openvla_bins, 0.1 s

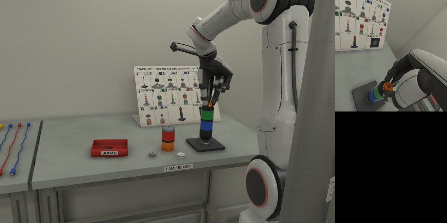R 157 -40 1140, -3 96 28, 55 -22 81, 20, tips 21 45 176, 34 87 178, 9 86 177, -14 61 79, -31 59 72. Camera 461, 4 -96 -28

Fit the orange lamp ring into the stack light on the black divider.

128 128 128 128 128 128 40 128 126 128 128 130 128 128 129 128 128 128 128 128 128 128
